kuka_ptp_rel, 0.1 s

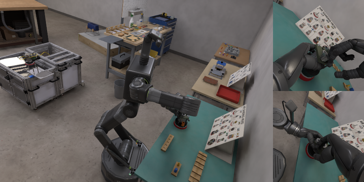R joints 104 23 -123 127 -139 46 -100, 340 8 941, 0 -1 -100, 67 74 -1, 21, tips 15 26 124, 23 61 124, 6 64 123, -10 41 66, -21 39 60. L joints -15 12 -19 110 71 -13 22, 388 20 897, 33 -94 -8, -94 -33 1, 49, tips 16 -20 128, 27 -88 127, 3 -81 130, -13 -118 118, -30 -109 99. Torso joints 348. Base. Camera 105 -1127 1840, -9 82 -56, 97 21 14

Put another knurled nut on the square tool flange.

R: PTP_REL {A1 4.46, A2 -2.68, A3 -5.27, A4 -2.35, A5 4.47, A6 -10.68, A7 -8.07}
R: GRIP(29.7)
R: SET_index({index_x 0.3, index_y 1.5, index_z 0.0})
R: SET_middle({middle_x -0.2, middle_y 1.4, middle_z 0.9})
L: PTP_REL {A1 -0.06, A2 -0.15, A3 0.11, A4 0.10, A5 -0.26, A6 -0.17, A7 0.13}
L: GRIP(35.1)
